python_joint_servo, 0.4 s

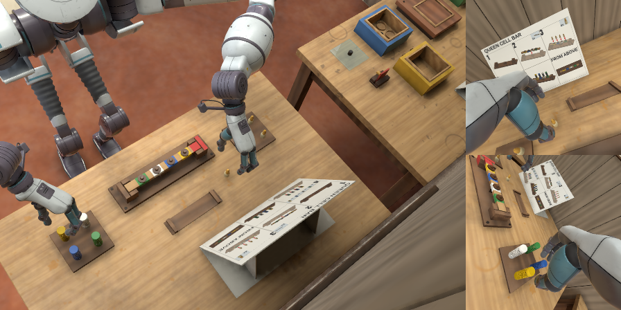R joints 131 77 -82 129 75 -62 10, 660 -293 133, 26 -18 -95, 74 66 7, 47, tips 21 24 153, 29 91 155, 6 92 154. L joints 151 63 -108 119 71 -65 72, 738 245 122, 3 -16 -99, -99 -13 0, 77, tips 21 -10 153, 30 -108 155, 6 -106 155. Torso joints 280. Base. Camera 1194 -290 1449, -31 36 -88, 57 81 14
right.servo_j([2.292, 1.345, -1.431, 2.254, 1.300, -1.080, 0.175])
right.gripper.move(0.047)
right.move_thumb(0.021, 0.024, 0.153)
right.move_index(0.029, 0.091, 0.155)
right.move_middle(0.006, 0.092, 0.154)
left.servo_j([2.630, 1.105, -1.877, 2.079, 1.231, -1.135, 1.256])
left.gripper.move(0.077)
left.move_thumb(0.021, -0.010, 0.153)
left.move_index(0.030, -0.108, 0.155)
left.move_middle(0.006, -0.106, 0.155)
torso.move(0.280)
base.move(0.000, 0.000, 0.000)

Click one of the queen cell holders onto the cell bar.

right.move_index(0.029, 0.092, 0.154)
left.servo_j([2.633, 1.084, -1.905, 2.048, 1.300, -1.037, 0.742])
left.gripper.move(0.046)
left.move_thumb(0.021, -0.025, 0.153)
left.move_index(0.030, -0.090, 0.155)
left.move_middle(0.006, -0.088, 0.155)
